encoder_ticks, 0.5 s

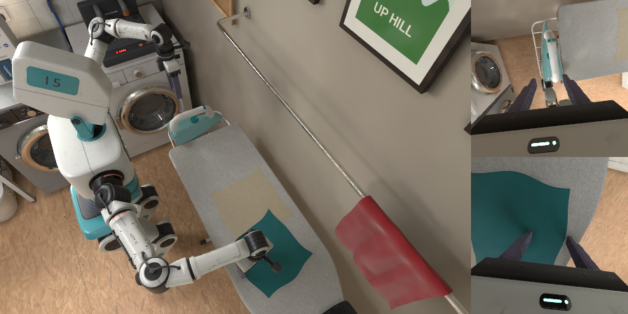R joints 121 85 -119 79 -88 92 -109, 388 -604 895, -1 0 -100, -98 -22 0, 91. L joints 133 34 -104 91 -52 96 -123, 427 138 1119, 0 -10 -99, 0 -99 10, 69. Torso joints 305. Camera 195 -838 2069, 26 49 -83, 88 -47 0
3420,3012,690,2942,1051,3095,804,91,3559,2434,870,3081,1462,3140,644,69,305

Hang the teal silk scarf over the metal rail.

3414,3015,689,2944,1051,3083,804,51,3558,2432,870,3080,1461,3141,643,69,305
